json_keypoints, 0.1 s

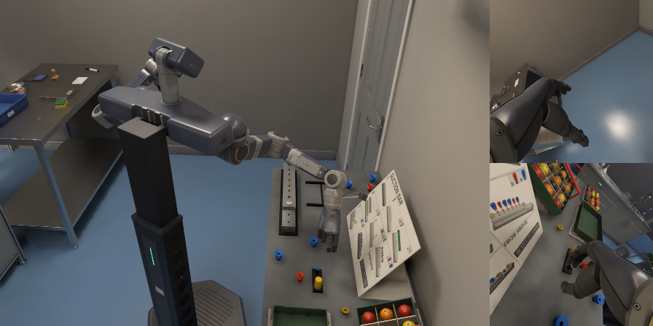R 194 -570 962, 0 1 -100, -93 -38 -1, 38, tips 15 20 124, 24 73 126, 6 73 125, -10 40 66, -21 39 60. L 426 451 1184, 0 -1 -100, -82 -57 0, 96, tips 15 12 123, 21 -106 124, 4 -106 125, -13 -107 122, -28 -104 102. Base. Camera -813 -926 2023, 67 49 -56, 58 -81 -2
{"right": {"points": [193.5, -571.6, 1081.9, 220.8, -559.4, 962.1, 166.9, -581.4, 961.7], "thumb": [15.0, 20.2, 124.5], "index": [24.1, 73.5, 125.6], "middle": [5.9, 73.2, 125.1], "ring": [-10.1, 39.9, 66.3], "little": [-21.1, 38.8, 59.6]}, "left": {"points": [425.6, 451.2, 1303.9, 377.9, 417.4, 1184.1, 473.2, 483.6, 1183.8], "thumb": [15.1, 12.0, 123.1], "index": [21.1, -105.7, 124.2], "middle": [4.0, -106.2, 125.3], "ring": [-12.5, -106.9, 121.5], "little": [-28.1, -104.4, 102.2]}, "base": [0.0, 0.0, 0.000]}

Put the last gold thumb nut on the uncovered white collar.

{"right": {"points": [153.8, -605.4, 1071.8, 181.1, -594.5, 951.8, 127.0, -616.0, 951.7], "thumb": [15.1, 20.3, 124.3], "index": [24.0, 73.8, 125.6], "little": [-21.6, 38.7, 59.5]}, "left": {"points": [425.8, 451.1, 1304.1, 378.0, 417.3, 1184.4, 473.3, 483.5, 1183.9]}}
